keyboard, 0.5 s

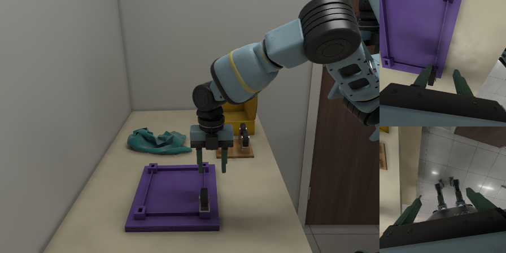R 581 262 1089, 0 100 0, 92 0 40, 110. L 40 448 767, 0 100 0, 100 0 -4, 52. Base. Camera 581, -2 39 92, 100 5 0

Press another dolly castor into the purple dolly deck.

L> d46 r8 w104
